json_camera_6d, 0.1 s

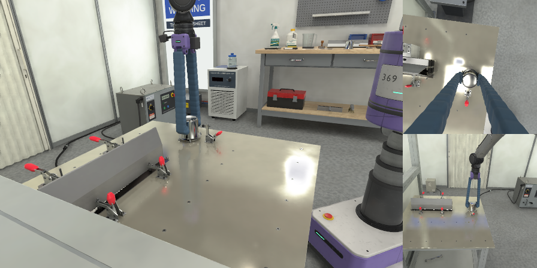R -46 -37 902, 3 93 37, 45 -35 82, 62. Camera 354, -3 -93 -37
{"arm": {"position": [-0.046, -0.037, 0.902], "rotation": [-0.894, -0.141, 0.426, 0.447, -0.349, 0.824], "gripper": 0.062}}

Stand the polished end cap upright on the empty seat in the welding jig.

{"arm": {"position": [-0.045, -0.034, 0.904], "rotation": [-0.894, -0.141, 0.426, 0.447, -0.348, 0.824], "gripper": 0.038}}
